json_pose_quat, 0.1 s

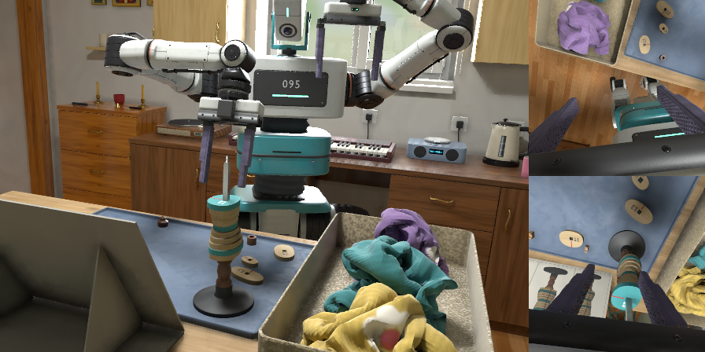R 519 -179 243, 30 -10 -95, 33 94 0, 72. L 281 120 454, 0 0 -100, 0 -100 0, 128. Base. Camera 1514 -179 514, -96 8 -25, 7 100 4
{"right": {"position": [0.519, -0.179, 0.243], "rotation": [0.158, 0.164, 0.973, -0.027], "gripper": 0.072}, "left": {"position": [0.281, 0.120, 0.454], "rotation": [0.001, 1.000, 0.000, -0.001], "gripper": 0.128}, "base": [0.000, 0.000, 0.000]}

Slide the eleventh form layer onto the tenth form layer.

{"right": {"position": [0.500, -0.204, 0.235], "rotation": [0.155, 0.100, 0.983, -0.017]}, "left": {"position": [0.280, 0.120, 0.455], "rotation": [0.000, 1.000, 0.000, 0.000]}}
